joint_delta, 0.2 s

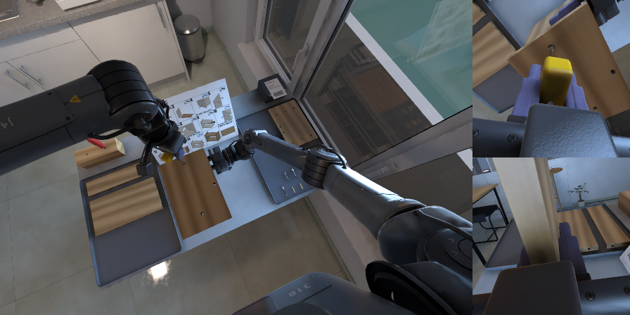R joints 37 13 -62 39 -51 55 -2, 466 39 207, 0 100 1, 100 0 1, 20. L joints 107 17 -111 100 -71 13 127, 465 58 418, 0 0 -100, -71 -70 0, 26. Torso joints 655. Base. Camera 209 -21 960, 30 -13 -94, -40 -92 0

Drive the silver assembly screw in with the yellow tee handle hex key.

R501499501498498497505480 L507498491505509502702474 T501 B500500500
